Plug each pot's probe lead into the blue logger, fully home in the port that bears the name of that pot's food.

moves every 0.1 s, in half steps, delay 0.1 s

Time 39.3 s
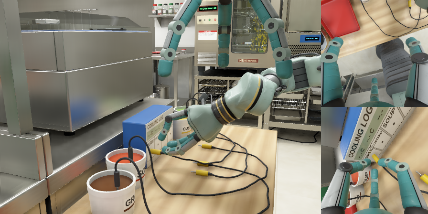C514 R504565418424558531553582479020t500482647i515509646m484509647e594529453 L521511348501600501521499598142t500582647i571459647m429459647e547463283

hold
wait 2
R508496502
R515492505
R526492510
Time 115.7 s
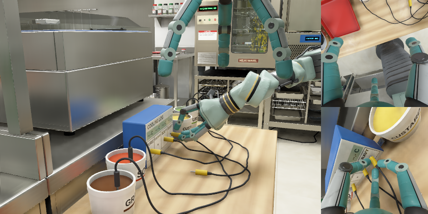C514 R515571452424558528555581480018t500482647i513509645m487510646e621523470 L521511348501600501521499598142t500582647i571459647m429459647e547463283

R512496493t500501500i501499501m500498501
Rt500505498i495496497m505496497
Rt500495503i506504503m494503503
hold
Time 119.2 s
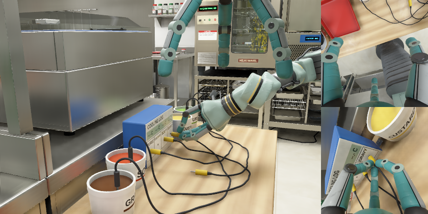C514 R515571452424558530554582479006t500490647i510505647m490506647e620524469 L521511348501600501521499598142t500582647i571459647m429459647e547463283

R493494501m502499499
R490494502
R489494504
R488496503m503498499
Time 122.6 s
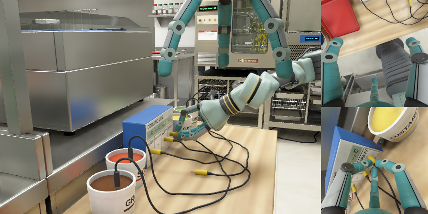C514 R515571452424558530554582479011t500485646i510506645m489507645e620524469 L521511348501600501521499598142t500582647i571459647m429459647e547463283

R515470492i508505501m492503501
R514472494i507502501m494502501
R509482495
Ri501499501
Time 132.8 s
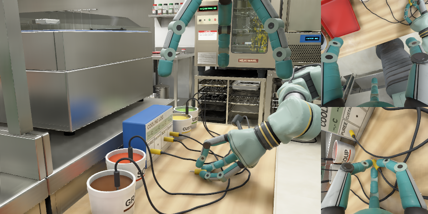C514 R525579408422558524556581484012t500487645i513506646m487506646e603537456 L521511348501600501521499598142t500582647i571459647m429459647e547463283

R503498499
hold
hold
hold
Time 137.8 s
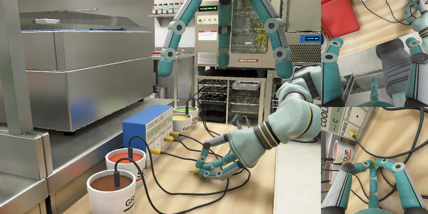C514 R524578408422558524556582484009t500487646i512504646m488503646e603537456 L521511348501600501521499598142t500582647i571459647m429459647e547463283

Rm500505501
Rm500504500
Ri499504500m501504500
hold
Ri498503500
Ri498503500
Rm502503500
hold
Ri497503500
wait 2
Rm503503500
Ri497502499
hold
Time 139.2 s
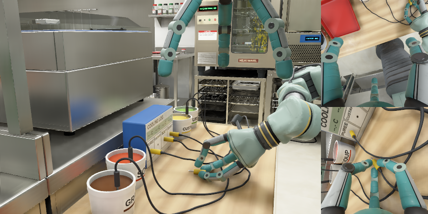C514 R524578408422558524555582484013t500486647i513507647m487507647e603537456 L521511348501600501521499598142t500582647i571459647m429459647e547463283

hold
Ri496502499m503503499
Rm504502499
hold
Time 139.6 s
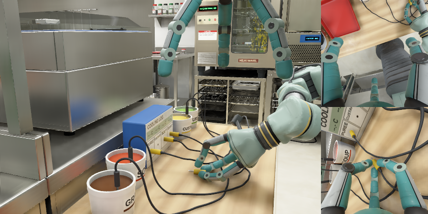C514 R524578408422558524555582484013t500486647i513507647m487507647e603537456 L521511348501600501521499598142t500582647i571459647m429459647e547463283

hold
R504498497
R504494497
R502490496
R500486496i496501499m504502499
R500484496
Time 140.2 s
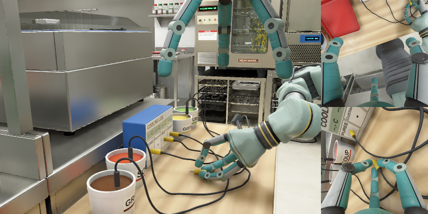C514 R525578408422558524556581484013t500486647i512508647m487508647e603537456 L521511348501600501521499598142t500582647i571459647m429459647e547463283

R500482496i495499499
Rm504499498
R502490496i495498498
Rm505498498
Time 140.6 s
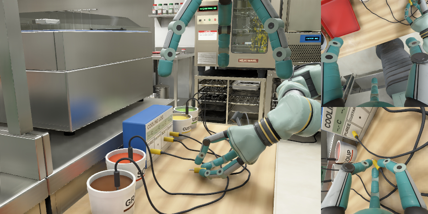C514 R524576408422558524556581484014t500486647i512509648m487509647e602536456 L521511348501600501521499598142t500582647i571459647m429459647e547463283

Rm505498498
Ri495498498m505498498
Rm505498498
Ri495498497
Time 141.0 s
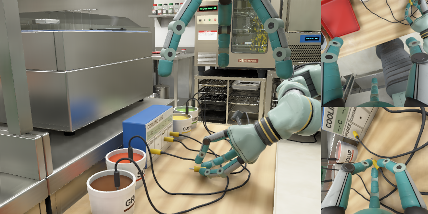C514 R524576408422558524556581484013t500486647i512508647m487508647e602536456 L521511348501600501521499598142t500582647i571459647m429459647e547463283

R501490498m506498498
R498480499
R496470503500502500500
R497464507m506498497
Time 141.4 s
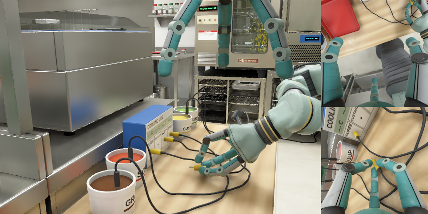C514 R524575408422558524556581484012t500486647i512507646m488507647e602536456 L521511348501600501521499598142t500582647i571459647m429459647e547463283

R494464513500504500500
R491462518501504503500
R488466525501506503500
R485472531502506501500
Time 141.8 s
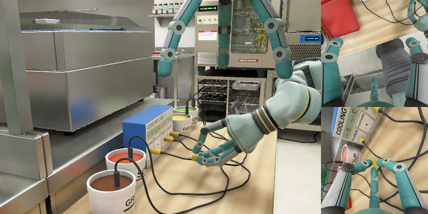C514 R523569410422558525555582483012t500486647i512507646m488506647e601532457 L521511348501600501521499598142t500582647i571459647m429459647e547463283

R483478536502506501500
R481484540502506501500
R478490540499506502500m505500498
R474494541499506502500i494500498
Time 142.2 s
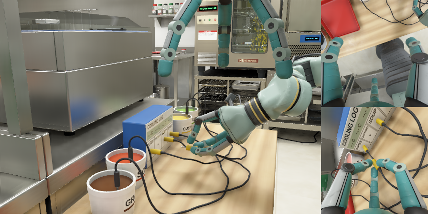C514 R520566416423557528554582481012t500486647i512507646m488506646e602529459 L521511348501600501521499598142t500582647i571459647m429459647e547463283

R473500538501506503500
R474504536502506501500
R474508532502506501500
R473510527502506501500m506500498
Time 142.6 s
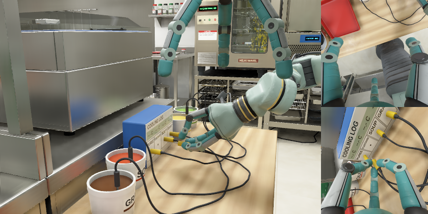C514 R515566423423556531553583480012t500486647i512507647m488506647e603528460 L521511348501600501521499598142t500582647i571459647m429459647e547463283

R474510521500506500500
R476510517500506500500
R480508515
R482508509501504503500i494499498
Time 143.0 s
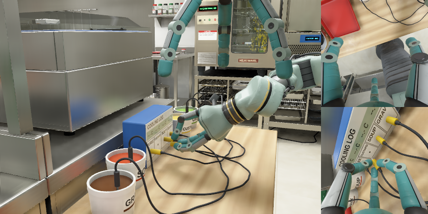C514 R510568428425556534552583478012t500486647i512507647m488507647e602529459 L521511348501600501521499598142t500582647i571459647m429459647e547463283

R486506506
R487504505
R492500503500502500500m506500497
hold
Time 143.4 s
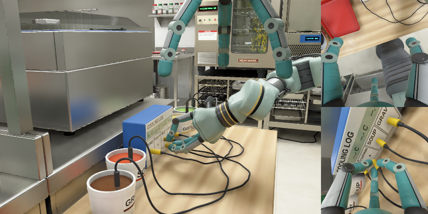C514 R507570429425556535551583477012t500486647i512507647m488507647e601530458 L521511348501600501521499598142t500582647i571459647m429459647e547463283

hold
R501496498
hold
Ri494498497
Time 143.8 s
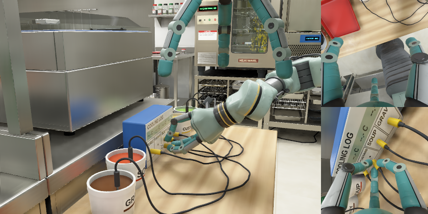C514 R507570430425556535551583477012t500486647i512507647m488507646e601530458 L521511348501600501521499598142t500582647i571459647m429459647e547463283

hold
R501496498502500501500
R500498500501498503500m507499498
R497498501e496494498
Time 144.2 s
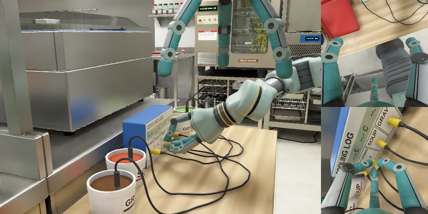C514 R506570430425556536551583477012t500486647i512507646m488507646e601530458 L521511348501600501521499598142t500582647i571459647m429459647e547463283

R497498501
R496496500i494499498
R496496500
R496496500
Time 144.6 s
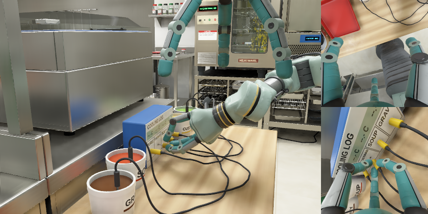C514 R506570430424555535550583477012t500486647i512507647m488507647e601529458 L521511348501600501521499598142t500582647i571459647m429459647e547463283

R496496500
R496496500
R496496500
R496496500i493499497
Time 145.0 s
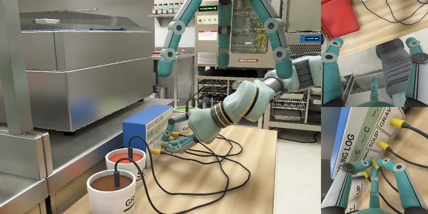C514 R505570431424555535550583477012t500486647i512507647m488507647e600529458 L521511348501600501521499598142t500582647i571459647m429459647e547463283

R495496502
R495496502i493499497
R493496501
R493496501
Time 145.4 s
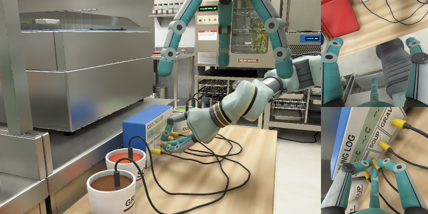C514 R504570431424555535550583477012t500486647i512508647m488508647e600529457 L521511348501600501521499598142t500582647i571459647m429459647e547463283

R493496501
Rm506498497
hold
Ri493498497
hold
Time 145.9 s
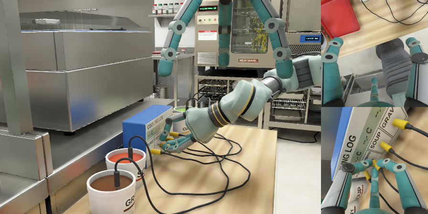C514 R503570431424555535550583477012t500486647i512508646m488508646e600529457 L521511348501600501521499598142t500582647i571459647m429459647e547463283

Rm505497498
Rt500497500i496499498m503499498
R501498498t500496500i497500498m501500498
R504498497i498500498
R508498497i498500498m501500499
R512498495501498498500i499500499m501500500
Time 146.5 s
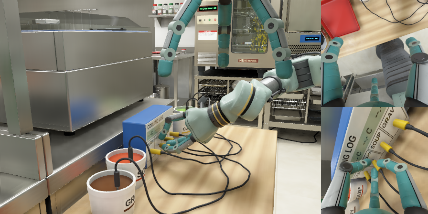C514 R503570431424555535550584477015t500483647i512508646m487508645e600529457 L521512348501600501521499598142t500582647i571459647m429459647e547463283

R517498493499496497500m500501500
R520498490499494497500i500501500
R522498491497494496500m500501500
R521500493t500503500i501502500m499501500
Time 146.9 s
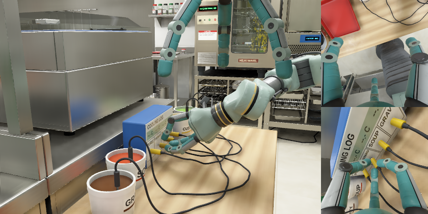C514 R505570430424556533552583478016t500482647i513508645m487508646e601528458 L521511348501600501521499598142t500582647i571459647m429459647e547463283

R519498494499496497500t500502499i500499500m501499500
R514498494t500502500i502500501m499500501
Rt500501499i500499500m500499500
Rt500502500m501499500
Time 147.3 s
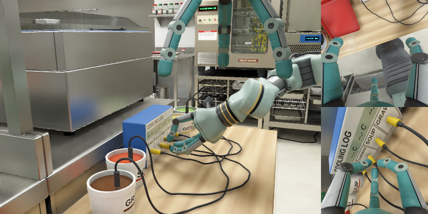C514 R508571429424557531553582479015t500485646i513508646m486508646e603528460 L521511348501600501521499598142t500582647i571459647m429459647e547463283

Rt500499500i501500501m500500501
Rt500501500i499499500m502499499
Rt500500501i500500501m501500500
Rt500504500i497498500m504498500
Ri497498501
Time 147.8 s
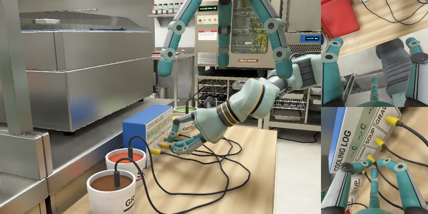C514 R508571429424557531553582479014t500486646i513508646m487507646e603528460 L521511348501600501521499598142t500582647i571459647m429459647e547463283

Rt500503500i496498500
Rt500502500i497499499m503498499
Ri498499500m501499500
Ri497498499m503498499
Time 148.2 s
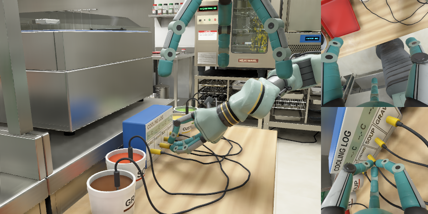C514 R508571429424557531553582479006t500489646i510506646m490506647e603528460 L521511348501600501521499598142t500582647i571459647m429459647e547463283

Ri499500500m501500500
hold
R499496497
R498498499
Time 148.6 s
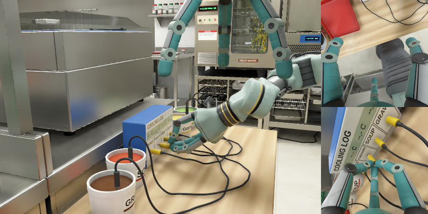C514 R508571429424557531553582479005t500490646i509505647m491505647e603528460 L521511348501600501521499598142t500582647i571459647m429459647e547463283

R496498498
R496496500
hold
Ri500499500
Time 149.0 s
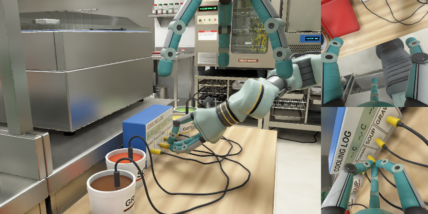C514 R508571430424557531553582479005t500490646i509506647m491505647e603528460 L521511348501600501521499598142t500582647i571459647m429459647e547463283

hold
hold
R499498497m501499500
R498500499i499500500
R496500500
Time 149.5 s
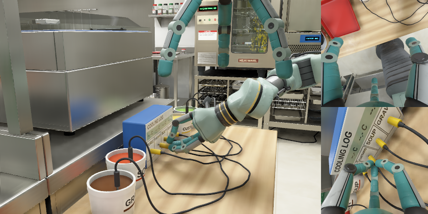C514 R507571430424557531553582479005t500490646i510505647m491505647e603528459 L521511348501600501521499598142t500582647i571459647m429459647e547463283

R493498501
R492498503
R492496503
R492496503500500500500i498500500m501500499
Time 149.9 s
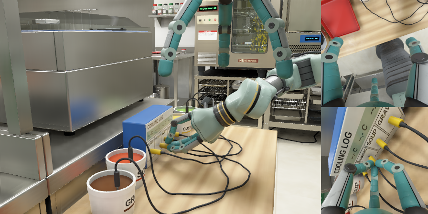C514 R506571430424558531553582479005t500490646i510505647m491505647e602528459 L521511348501600501521499598142t500582647i571459647m429459647e547463283

R489496504
R487496505
R487496505
R485496504i499497499
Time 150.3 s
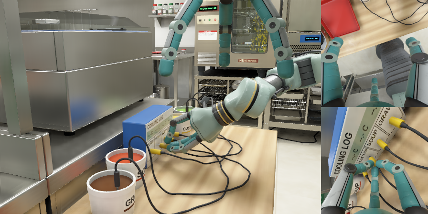C514 R506571430425558531554581478006t500490646i509507647m491507647e602528459 L522511348501600501521499598142t500582647i571459647m429459647e547463283

R484496506m502497499
R483494507i499496499
R483494507i498495500m502495500
R482494509501500503500
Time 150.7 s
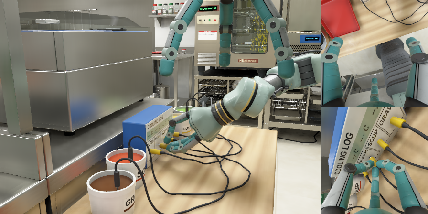C514 R505571430425559530554581478008t500490646i510508647m491508646e602527459 L522511348501600501521499598142t500582647i571459647m429459647e547463283

Ri498493499
R482496509m502493499
Ri497492499
Ri497491498m502492498
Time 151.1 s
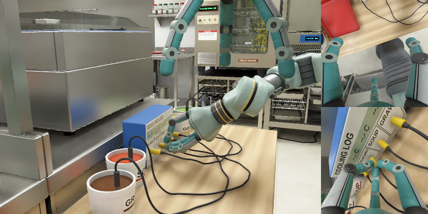C514 R505570430425559530555581478008t500490646i510509647m491508647e602527459 L522511348500600501521499598142t500582647i571459647m429459647e547463283

R482496509
Ri496490498m502491499
Rm502492499
Ri496491498
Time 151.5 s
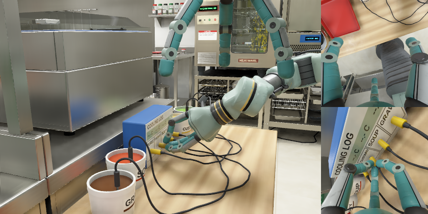C514 R505571430425559530555581478007t500490646i510507647m491506647e601527459 L522511348501600501521499598142t500582647i571459647m429459647e547463283

hold
Ri495494498
hold
R491496505m502496498
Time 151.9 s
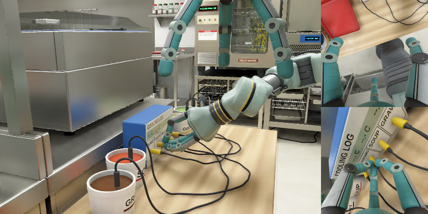C514 R505571431425559530554581478005t500490646i510504647m490503647e601527459 L522511348501600501521499598142t500582647i571459647m429459647e547463283

R495496502i495495497m503497498
R497498501i495496497
R500498500
R503498499i495497498m503498499
R505496498i495498498m503499499
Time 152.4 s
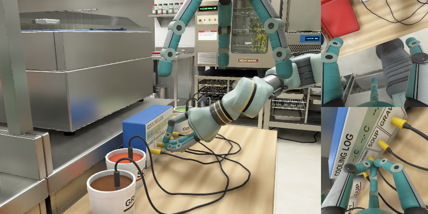C514 R505571431425558530554581478004t500490646i510503646m490502646e602527459 L521511348501600501521499598142t500582647i571459647m429459647e547463283

R506496496m504500499
R506498496i495499498m504501499
Ri495500498
Rm504502498
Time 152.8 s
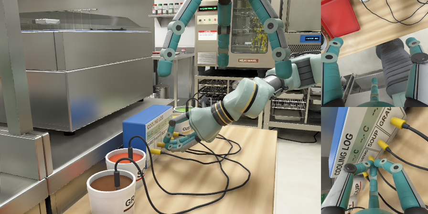C514 R505571431424558530554582479004t500490646i509502646m490502647e602528459 L521511348501600501521499598142t500582647i571459647m429459647e547463283

Ri496501498
Rt500500501i496502499m504503499
hold
Rt500499500i497503499m504503499
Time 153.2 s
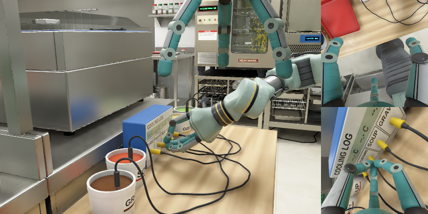C514 R505571431424558530553582479004t500490647i508503646m491503646e602528459 L521511348501600501521499598142t500582647i571459647m429459647e547463283

R504496495t500492499i504507498m497507499
R507494495t500495500i503507499m498507500
R512484493t500494500i506508499m495508499
R517472493t500496500i506504501m494506500
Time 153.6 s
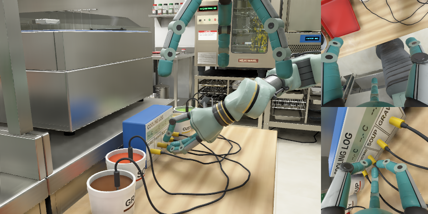C514 R506571430424558530554582479014t500484647i511509645m489509646e602528459 L521511348501600501521499598142t500582647i571459647m429459647e547463283

R522460491t500491500i510503502m489507500
R528456487m492502501
R536456484t500492500i508503501m492501501
R540460482t500491500i508504500m492501501
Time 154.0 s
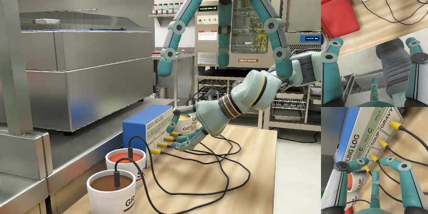C514 R510565429424558530553582479033t500475647i520512647m479514646e604526461 L521511348501600501521499598142t500582647i571459647m429459647e547463283

R540468482t500492500i508504500m493502500
R536474482t500487500i513507500m488506500
R527482486t500489500i511506500m489506500
Rt500492500m492505500
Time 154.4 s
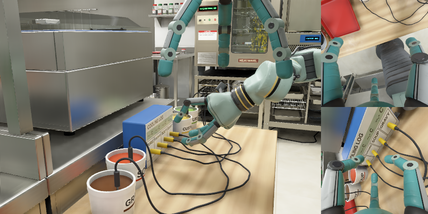C514 R516560426424558530553582479058t500462647i532519647m468518647e606524462 L521511348501600501521499598142t500582647i571459647m429459647e547463283

hold
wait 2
R504494497
R510482494499498497500t500495500i504502500m496502500
R518468491497498492500t500496500m497502500
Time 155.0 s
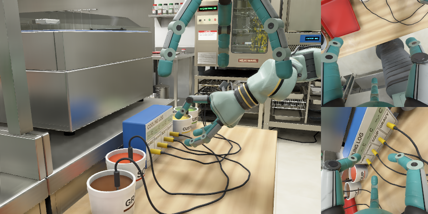C514 R517560426424558530554582479070t500457647i537521647m463521647e606523463 L521511348501600501521499598142t500582647i571459647m429459647e547463283

R526452488496496489500t500489500i510505500m491505500
R531442486495496487500t500497500i503502500m497502500
R536434486496496485500t500491500i508505500m491505500
R538428485494496484500t500496500i503502500m496502500
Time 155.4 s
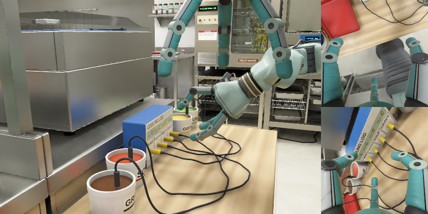C514 R521554424427562528558578478086t500449647i544525647m457525647e606518464 L521511348501600501521499598142t500582647i571459647m429459647e547463283

R538426485493496483500t500489500i510506500m490506500
R538426485493494483500t500497500i504502500m497502500
R536428484494494484500t500490500i509505500m491505500
R536432484494496484500t500497500i503502500m497502500
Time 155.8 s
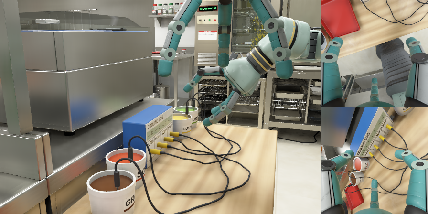C514 R527542422432569524566572477103t500440647i551530647m449530647e607509465 L521511348501600501521499598142t500582647i571459647m429459647e547463283

R532440484496496485500t500490500i509505500m491505500
R528450489497498488500t500485500i514508500m486508500
R518466491497498492500t500485500i515509499m485509499
hold
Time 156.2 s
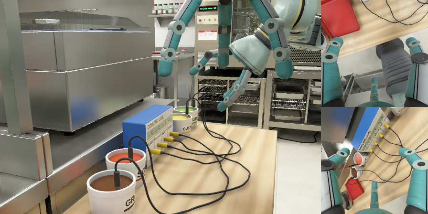C514 R533532420438576520572565477127t500428647i562536647m438536647e608500466 L521511348501600501521499598142t500582647i571459647m429459647e547463283

Rt500495500
Rt500498499m499500500
hold
hold
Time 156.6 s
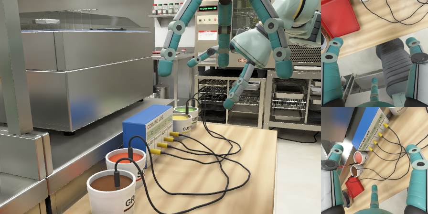C514 R534531420439577519573564477142t500418647i571541646m429541646e608498466 L521511348501600501521499598142t500582647i571459647m429459647e547463283

hold
hold
hold
hold
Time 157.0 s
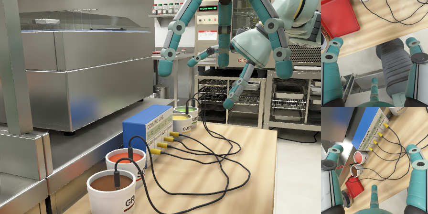C514 R534531420439577519573564477142t500418646i571541646m429541646e608498466 L521511348501600501521499598142t500582647i571459647m429459647e547463283

hold
hold
hold
hold
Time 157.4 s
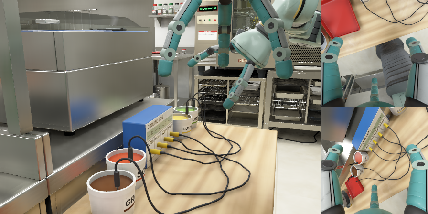C514 R534531420439577519573564477142t500418646i571541646m429541646e608498466 L521511348501600501521499598142t500582647i571459647m429459647e547463283

done
